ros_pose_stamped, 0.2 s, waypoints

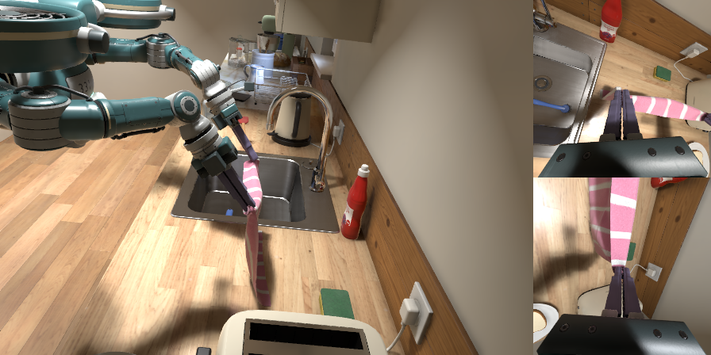R 534 -209 1157, 61 -1 -80, 79 7 60, 2. L 534 32 1158, 59 -14 -80, 28 -89 36, 2. Camera 535 -920 1576, 4 89 -45, 99 1 11
right_pose: {position: {x: 0.5343, y: -0.2094, z: 1.1575}, orientation: {x: 0.647, y: 0.692, z: 0.216, w: 0.235}}
right_gripper: {position: 0.0021}
left_pose: {position: {x: 0.5342, y: 0.0323, z: 1.1577}, orientation: {x: 0.929, y: 0.190, z: 0.289, w: 0.133}}
left_gripper: {position: 0.0022}

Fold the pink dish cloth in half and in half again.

right_pose: {position: {x: 0.4974, y: -0.2098, z: 1.1288}, orientation: {x: 0.644, y: 0.690, z: 0.221, w: 0.246}}
right_gripper: {position: 0.0041}
left_pose: {position: {x: 0.4970, y: 0.0324, z: 1.1281}, orientation: {x: 0.937, y: 0.191, z: 0.271, w: 0.108}}
left_gripper: {position: 0.0044}
